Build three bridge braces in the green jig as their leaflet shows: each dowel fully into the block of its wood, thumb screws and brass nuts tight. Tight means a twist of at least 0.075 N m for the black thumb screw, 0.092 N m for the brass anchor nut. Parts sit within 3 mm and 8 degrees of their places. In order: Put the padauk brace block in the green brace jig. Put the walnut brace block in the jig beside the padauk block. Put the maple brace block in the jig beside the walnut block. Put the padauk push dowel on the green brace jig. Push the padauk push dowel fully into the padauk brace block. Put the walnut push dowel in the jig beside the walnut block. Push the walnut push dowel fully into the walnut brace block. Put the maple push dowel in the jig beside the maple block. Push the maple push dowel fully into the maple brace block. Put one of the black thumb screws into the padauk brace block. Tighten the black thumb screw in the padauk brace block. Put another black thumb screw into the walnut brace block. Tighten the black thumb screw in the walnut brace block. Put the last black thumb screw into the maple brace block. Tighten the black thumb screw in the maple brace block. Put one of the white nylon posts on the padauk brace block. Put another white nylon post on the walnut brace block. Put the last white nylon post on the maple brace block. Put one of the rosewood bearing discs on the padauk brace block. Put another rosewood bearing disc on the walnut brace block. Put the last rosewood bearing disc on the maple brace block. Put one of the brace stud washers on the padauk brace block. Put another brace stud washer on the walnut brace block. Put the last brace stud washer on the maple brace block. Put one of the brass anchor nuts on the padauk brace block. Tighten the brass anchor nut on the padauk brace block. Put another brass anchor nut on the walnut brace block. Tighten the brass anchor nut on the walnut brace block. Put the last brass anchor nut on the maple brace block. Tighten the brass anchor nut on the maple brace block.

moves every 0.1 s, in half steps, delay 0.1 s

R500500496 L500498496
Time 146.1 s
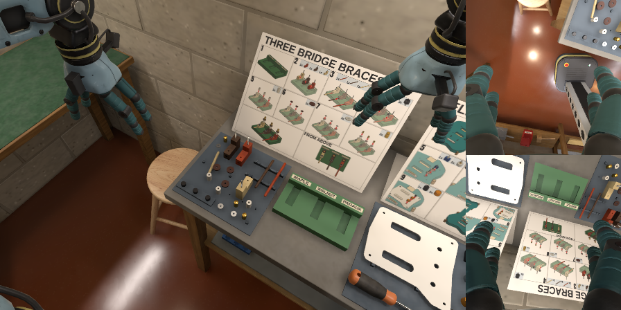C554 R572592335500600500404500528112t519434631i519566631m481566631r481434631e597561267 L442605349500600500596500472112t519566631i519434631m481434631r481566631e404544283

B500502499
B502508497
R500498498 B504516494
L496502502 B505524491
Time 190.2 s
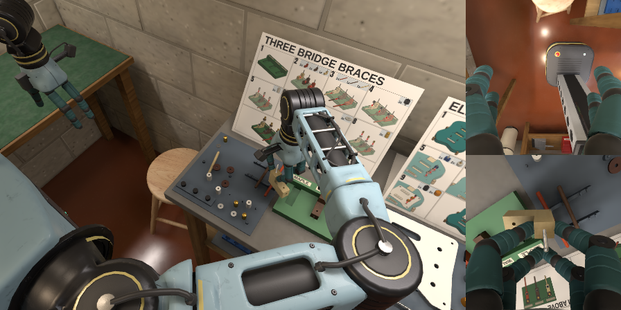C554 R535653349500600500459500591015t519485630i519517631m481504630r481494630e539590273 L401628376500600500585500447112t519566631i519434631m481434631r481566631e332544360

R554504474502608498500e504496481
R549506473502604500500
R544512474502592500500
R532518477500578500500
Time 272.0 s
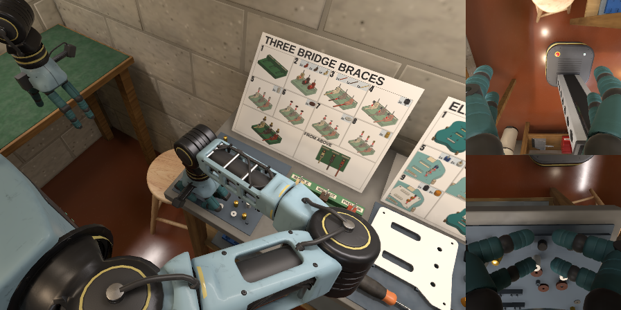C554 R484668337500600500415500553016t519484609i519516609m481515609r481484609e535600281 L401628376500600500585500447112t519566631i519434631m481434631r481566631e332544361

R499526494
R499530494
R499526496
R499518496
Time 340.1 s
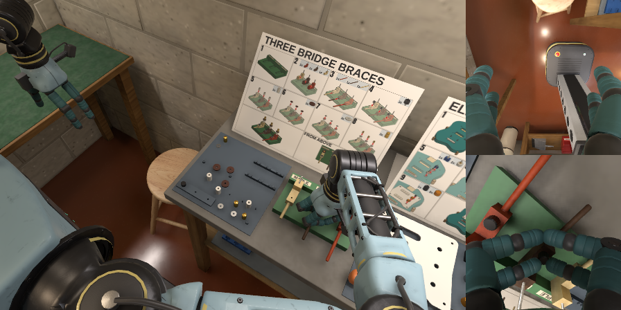C554 R556667323500600500401500487000t519493609i519507609m481510609r481490609e540591252 L401628376500600500585500447112t519566631i519434631m481434631r481566631e332545360

R478500503500638500500
R475500507500650500500t500501499i500498498m500495497r500505497e501498506
R478500513500656500500i500497498m500494496r500505496
R481500516500652500500t500502499r500506496
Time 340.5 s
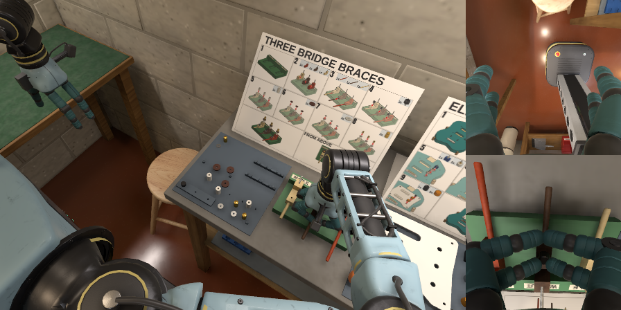C554 R553667324500600500418501558000t519493608i519506608m481510609r481490609e540592251 L401628376500600500585500447112t519566631i519434631m481434631r481566631e332545360

R487500515500628502500t500502498i500496497m500493495r500507495
R492500512500596502500i500496497
R495500507500558500500t500502498
R497500503500528500500
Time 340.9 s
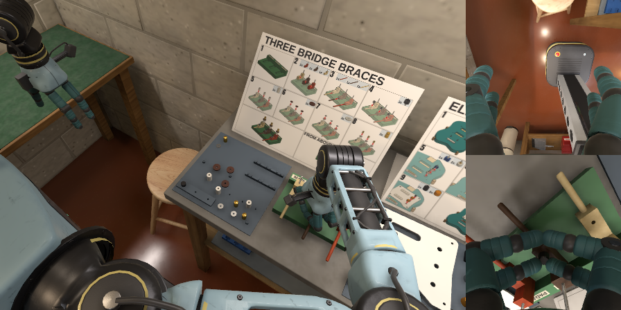C554 R551667327500600500474500597000t519494607i519506607m481510609r481490609e540592254 L401628376500600500585500447112t519566631i519434631m481434631r481566631e331545360

hold
hold
hold
hold
R499500496500486500500i500497498r500506496
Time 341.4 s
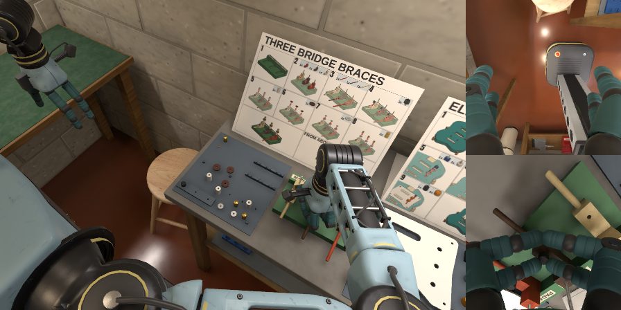C554 R551667327500600500481500598000t519494607i519506607m481510609r481490609e540592254 L401628376500600500585500447112t519566631i519434631m481434631r481566631e331545360

R501500494500466500500t500498500i500501499m500497497r500503497
R503500487500426500500t500495501i500505501m500501499r500499499
R508500482500388500500t500494502i500506502m500502500r500497500
R512500481500360500500i500505502m500503500e499490486
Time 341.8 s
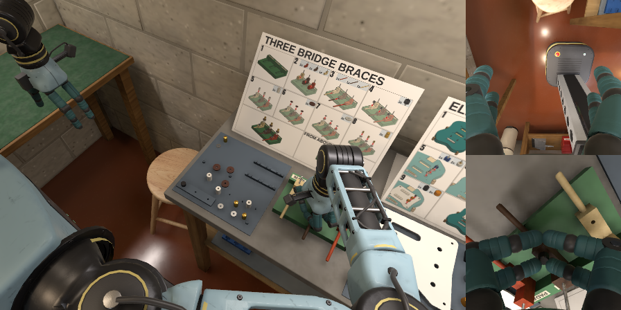C554 R551667326500600499465500594000t519492608i519507607m481510609r481490609e540592253 L401628376500600500585500447112t519566631i519434631m481434631r481566631e331545360

R517498482500350500500m500502501
R520498488500346500500
R521498491500350500500t500505500i500495500m500495500r500505500
R518498496500372500500i500495500
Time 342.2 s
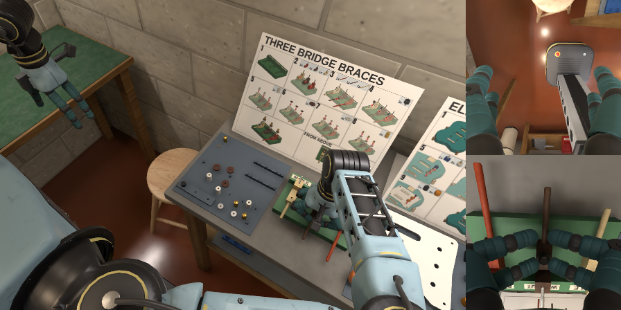C554 R553667324500600500408500539008t519487609i519512609m481513609r481488609e540591251 L401628376500600500585500447112t519566631i519434631m481434631r481566631e332545360

R514498497500406500500t500505500i500495500m500495500r500505500
R506500499500456498500t500505500i500495500m500501500r500499500
R498500498500506498500t500501499i500499499m500497498r500503498
R487502499500562498500t500501497i500498497m500495496r500505496
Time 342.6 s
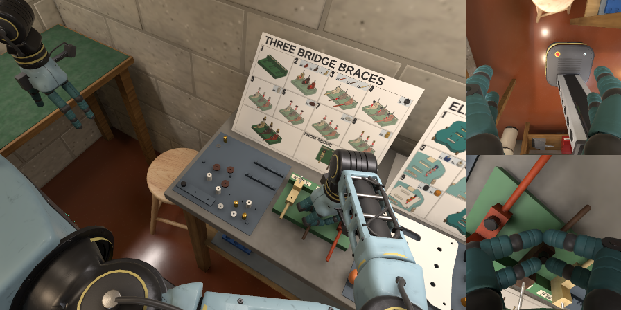C554 R556667323500600500402500481000t519493610i519507609m481510610r481490610e540591251 L401628376500600500585500447112t519566631i519434631m481434631r481566631e332545360

R482500500500608500500
R476500503500638500500e501498504
R477500509500652500500t500501499i500498498e501494506
R478500513500656500500t500502499i500497498m500494496r500506496
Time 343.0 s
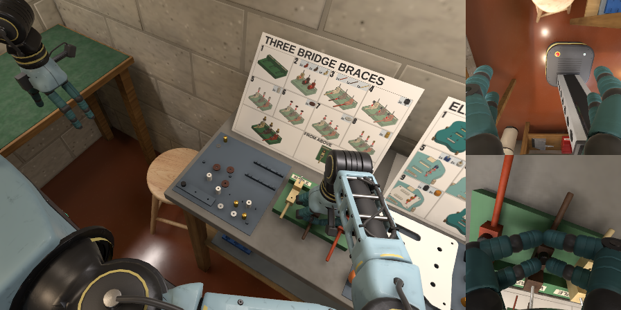C554 R554667323500600500404501529000t519493607i519506607m481510609r481490609e540592251 L401628376500600500585500447112t519566631i519434631m481434631r481566631e332545360

R483500516500652500500
R487500515500626502500i500496498m500493495r500507495
R492500512500592502500
R495500505500544500500t500500499i500499498m500495496r500505496
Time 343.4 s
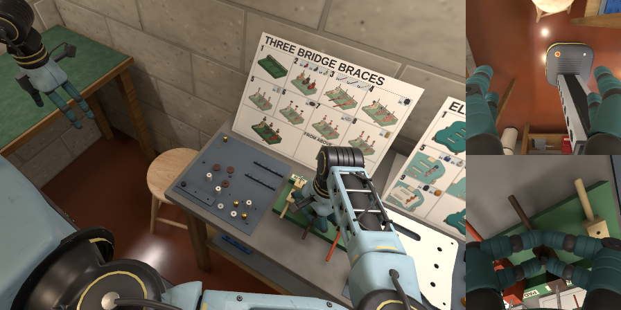C554 R551667326500600499457501590000t519494607i519506607m481510609r481490609e540592253 L401628376500600500585500447112t519566631i519434631m481434631r481566631e331545360

R500500498500496500500t500497501i500503501m500499499r500501499
R504500489500438500500t500494502i500506502m500502500r500498500
R509500484502390500500i500506502m500503500r500497500
R512500481500362500500t500497501r500497500e499492486
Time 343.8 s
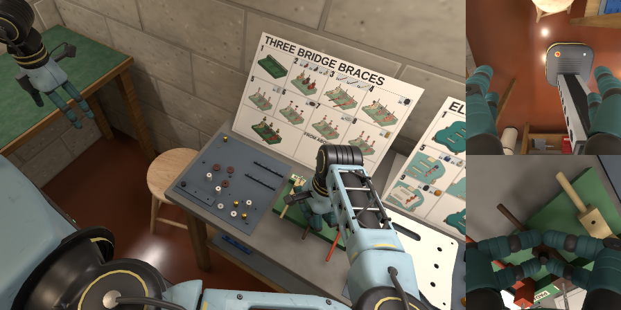C554 R551667326500600499465501594001t519491608i519508608m481510609r481490609e540592254 L401628376500600500585500447112t519566631i519434631m481434631r481566631e331545360

R517500482500350500500
R519498486500346500500
R521498491500348500500t500505500i500495500m500495500r500505500
R518498496500372500500
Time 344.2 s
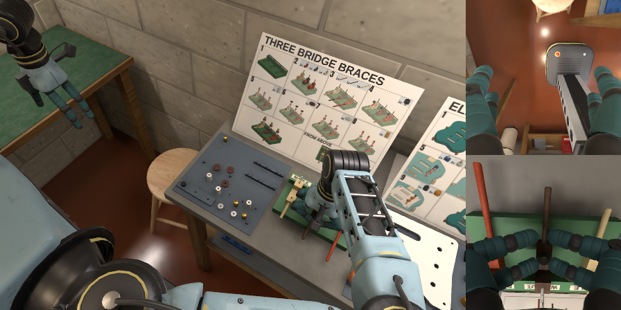C554 R553668324500600500408500539008t519488609i519512609m481513609r481487609e540591251 L401628376500600500585500447112t519566631i519434631m481434631r481566631e332545360

R514498499500406500500t500505500i500495500m500495500r500505500
R506498499500456500500t500505500i500495500m500501500r500499500
R498500498500506498500t500501499i500499499m500498498r500503498
R487500499500562498500t500501497i500497497m500495496r500505496
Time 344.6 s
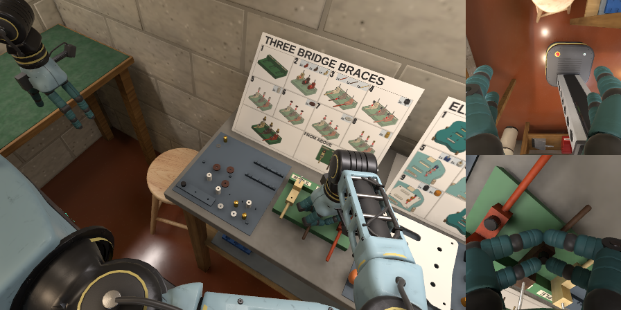C554 R556667323500600500402500481000t519493610i519507609m481510610r481490610e540592251 L401628376500600500585500447112t519566631i519434631m481434631r481566631e332545360

R480500500500608500500e500498502
R476500503500638500500t500501498e501496504
R477500507500650500500t500502499e502496508
R478500513500656500500t500502499i500497498m500494496r500506496
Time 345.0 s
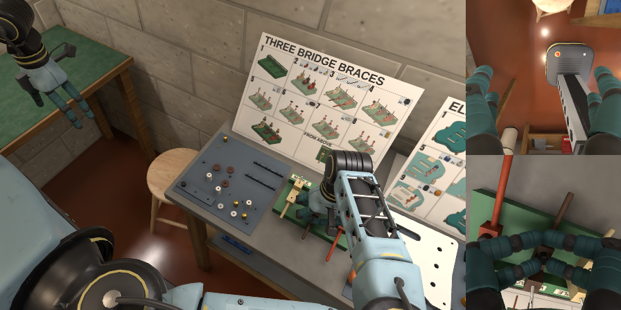C554 R554667324500600500404500529000t519493608i519506608m481510609r481490609e540591251 L401628376500600500585500447112t519566631i519434631m481434631r481566631e332545360

R483500516500652500500i500496497m500493495r500507495
R487500515500628502500t500503498
R492500512500596502500
R495500507500558502500
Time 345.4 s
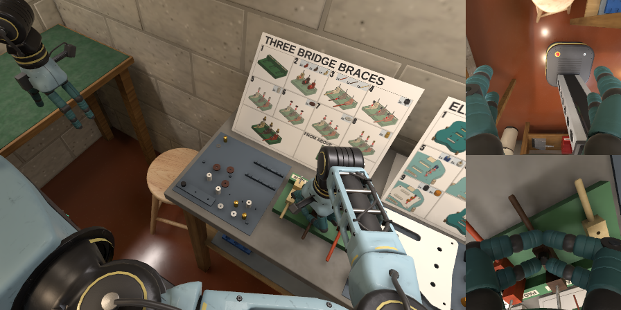C554 R551667326500600499457501590000t519494608i519506607m481510609r481490609e540592253 L401628376500600500585500447112t519566631i519434631m481434631r481566631e331545360

hold
hold
hold
hold
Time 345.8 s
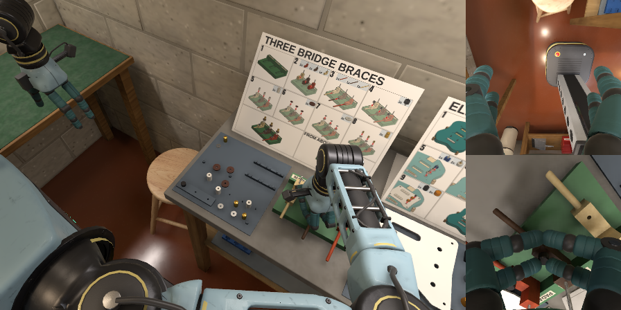C554 R551667327499600500481500598000t519494608i519506607m481510609r481490609e540592254 L401628376500600500585500447112t519566631i519434631m481434631r481566631e331545360

hold
R499500496500486500500t500501499i500497498r500506496
R501500494500466500500t500498500i500501499m500497497r500503497
R503500487500426500500t500495501i500505501m500501499r500499499
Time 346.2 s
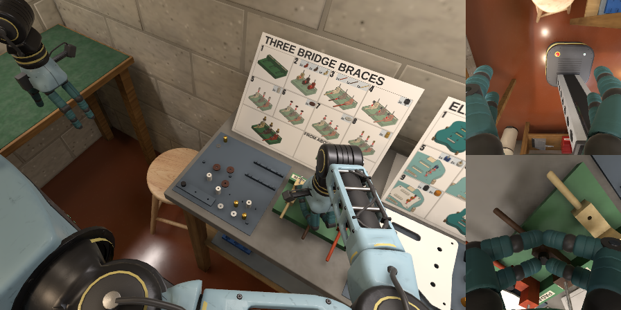C554 R551667327499600500478500597000t519494608i519506607m481510609r481490609e540592254 L401628376500600500585500447112t519566631i519434631m481434631r481566631e331545360

R508500482500388500500t500494501i500506501m500502500r500497500
R512498481500362500500i500505502m500503501e499490486
R517498482500350500500m500502501
R520498488500344500500
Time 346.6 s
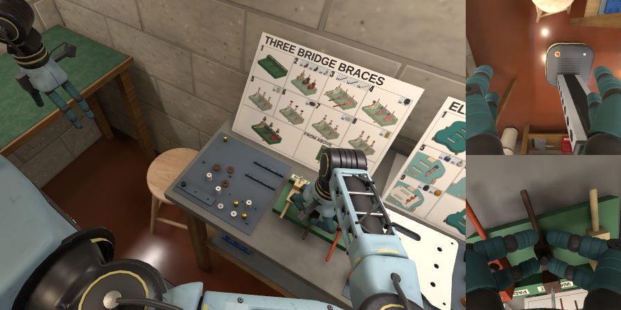C554 R552667324500600499426500567008t519488609i519511609m481512609r481488609e540592252 L401628376500600500585500447112t519566631i519434631m481434631r481566631e331545360

R521500491500348500500t500505500i500495500m500495500r500505500
R520500496500372500500t500505500r500505500
R514500497502406500500t500505500i500495500m500495500r500505500
R506500499502456498500t500505500i500495500m500501500r500499500
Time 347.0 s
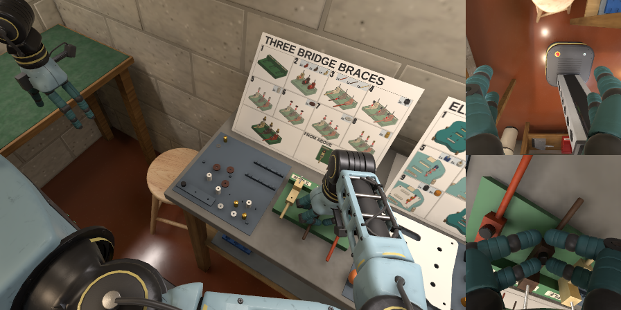C554 R556667323500600499400500493000t519491609i519508609m481510610r481490609e540591252 L401628376500600500585500447112t519566631i519434631m481434631r481566631e331545360

R498500498500506498500t500500499i500499499m500498498r500502498
R487500499500564498500t500501498i500497497m500495496r500505496
R482500500500610500500m500495497r500505497e500496502
R476500503500638500500
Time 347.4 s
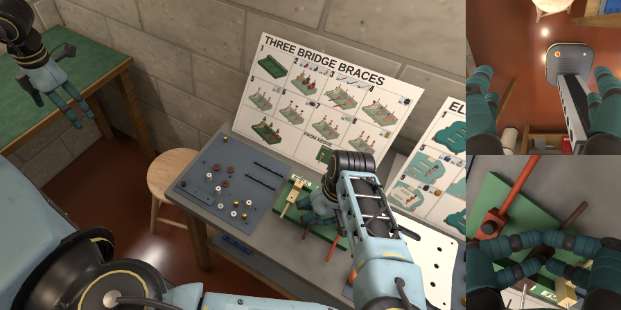C554 R555667323501600500400501500000t519493608i519506608m481510609r481490609e540592251 L401628376500600500585500447112t519566631i519434631m481434631r481566631e331545360

R477500507500650500500r500505497
R478500513500654500500i500497497m500494496r500506496
R483500516500652500500t500502499i500496497m500493496r500507496
R487500515500628502500m500493495r500507495
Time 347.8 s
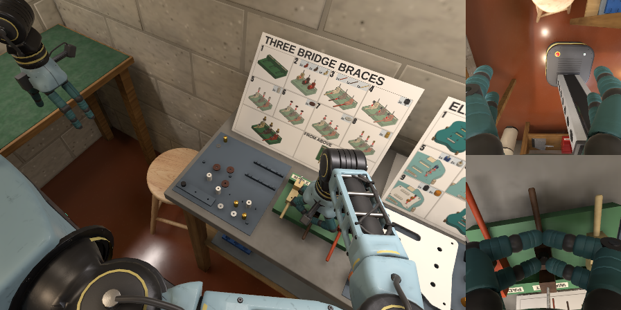C554 R552667325501600500433501574000t519493608i519506608m481510609r481490609e540592252 L401628376500600500585500447112t519566631i519434631m481434631r481566631e332544360

R492500512500594502500t500502498i500496497
R495500505500544502500t500500499i500499498m500495496r500505496
R500500498500494500500t500497501i500503501m500499499r500501499e500496502
R504500489500436500500t500495502i500507502m500502500r500498500e501490494
